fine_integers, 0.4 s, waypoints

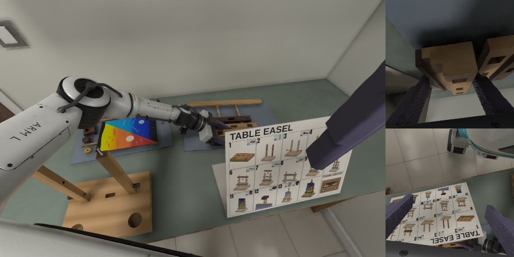R 252 -171 1222, 0 0 -100, 0 100 0, 128. L 582 -81 817, 20 -79 -57, 97 25 0, 72. Base. Head 10 50. Camera 146 13 1364, 63 11 -77, 17 -99 0
25213,-17118,122226,-4,31410,27,12800,58170,-8097,81668,14007,17980,-7264,7152,0,0,0,1733,8715

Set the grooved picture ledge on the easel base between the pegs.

25213,-17122,122228,-1,31410,29,12800,58222,-8062,81686,14005,17979,-7260,5175,-1,-1,-1,1737,8714
